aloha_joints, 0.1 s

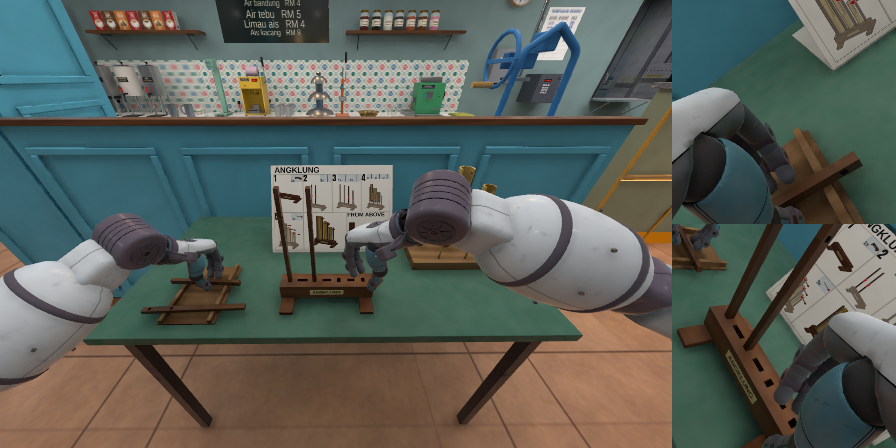R joints 102 49 -62 130 60 -79 40, 629 -63 138, 0 0 -100, 82 57 0, 32, tips 21 32 153, 30 84 154, 6 84 154. L joints 60 56 -19 118 46 -80 32, 712 355 41, 0 0 -100, -100 4 0, 24, tips 21 -35 153, 30 -80 154, 6 -80 155. Torso joints 288. Base. Head 0 33. Camera 265 0 517, 84 0 -55, 0 -100 0
[1.049, 0.979, -0.335, 2.060, 0.801, -1.393, 0.558, 0.20, 0.021, -0.035, 0.153, 0.030, -0.080, 0.154, 0.006, -0.080, 0.155, 1.777, 0.847, -1.076, 2.270, 1.051, -1.384, 0.701, 0.27, 0.021, 0.032, 0.153, 0.030, 0.084, 0.154, 0.006, 0.084, 0.154, 0.288, 0.000, 0.000, 0.000, 0.001, 0.578]

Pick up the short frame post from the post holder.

[1.040, 0.974, -0.338, 2.056, 0.787, -1.386, 0.564, 0.21, 0.021, -0.035, 0.153, 0.030, -0.080, 0.154, 0.006, -0.080, 0.155, 1.777, 0.847, -1.076, 2.270, 1.051, -1.384, 0.701, 0.27, 0.021, 0.031, 0.153, 0.030, 0.084, 0.154, 0.006, 0.084, 0.154, 0.288, 0.000, 0.000, 0.000, 0.002, 0.578]
